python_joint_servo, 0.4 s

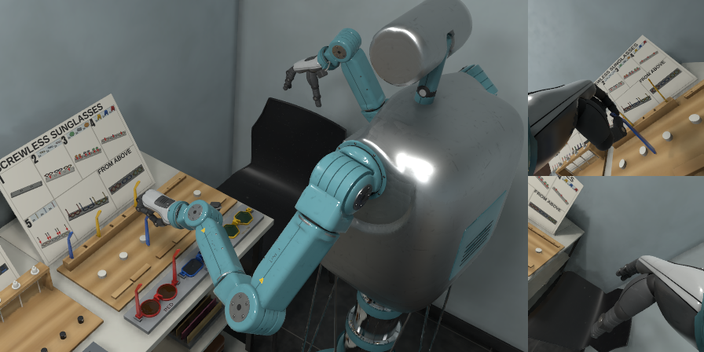R joints 35 10 -12 119 9 -112 16, 485 -201 309, 0 0 -100, 100 0 0, 96, tips 15 -12 123, 21 106 124, 4 106 125. L joints 4 38 -18 107 -16 -44 59, 518 341 161, 50 10 -86, -84 -19 -51, 0, tips 18 -35 106, 19 -53 108, 7 -44 63. Torso joints 425. Base. Camera -411 990 1264, 49 -58 -65, -72 -69 7
right.servo_j([0.605, 0.170, -0.202, 2.079, 0.160, -1.949, 0.279])
right.gripper.move(0.096)
right.move_thumb(0.015, -0.012, 0.123)
right.move_index(0.021, 0.106, 0.124)
right.move_middle(0.004, 0.106, 0.125)
left.servo_j([0.062, 0.656, -0.314, 1.870, -0.287, -0.769, 1.036])
left.gripper.move(0.000)
left.move_thumb(0.018, -0.035, 0.106)
left.move_index(0.019, -0.053, 0.108)
left.move_middle(0.007, -0.044, 0.063)
torso.move(0.425)
base.move(0.000, 0.000, 0.000)

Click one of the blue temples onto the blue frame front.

right.servo_j([0.604, 0.171, -0.203, 2.078, 0.159, -1.948, 0.279])
left.servo_j([-0.289, 0.644, -0.220, 2.135, -0.516, -0.807, 1.162])
left.move_thumb(0.019, -0.039, 0.104)
left.move_index(0.020, -0.049, 0.106)
